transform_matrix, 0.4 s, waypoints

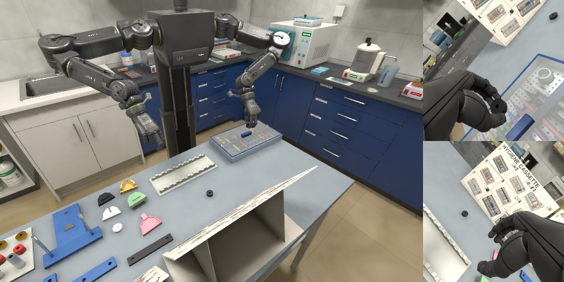R 451 -340 206, 0 0 -100, 96 26 0, 40, tips 13 13 105, 20 66 106, 5 66 105, -8 34 55, -18 33 50. L 444 121 122, 0 0 -100, -98 17 0, 19, tips 13 -24 104, 20 -56 105, 6 -55 105, -8 -35 47, -18 -35 43. Base. Camera 1040 -495 647, -67 45 -60, 56 83 0
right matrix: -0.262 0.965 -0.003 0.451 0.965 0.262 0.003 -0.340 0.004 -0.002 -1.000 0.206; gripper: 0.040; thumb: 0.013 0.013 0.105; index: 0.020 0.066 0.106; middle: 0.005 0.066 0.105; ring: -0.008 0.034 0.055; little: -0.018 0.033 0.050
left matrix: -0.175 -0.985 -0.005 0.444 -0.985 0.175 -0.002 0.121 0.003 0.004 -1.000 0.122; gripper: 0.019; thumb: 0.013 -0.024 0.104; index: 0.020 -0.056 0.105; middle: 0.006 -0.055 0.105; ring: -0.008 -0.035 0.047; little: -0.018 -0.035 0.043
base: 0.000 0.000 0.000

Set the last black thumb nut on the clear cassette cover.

right matrix: -0.263 0.965 -0.003 0.451 0.965 0.263 0.006 -0.340 0.006 -0.001 -1.000 0.206; gripper: 0.039; ring: -0.008 0.034 0.056; little: -0.018 0.033 0.048
left matrix: -0.168 -0.986 -0.006 0.444 -0.986 0.168 -0.007 0.121 0.008 0.004 -1.000 0.122; gripper: 0.004; thumb: 0.014 -0.039 0.100; index: 0.019 -0.049 0.103; middle: 0.005 -0.047 0.102; ring: -0.008 -0.035 0.048
base: -0.023 0.074 0.059
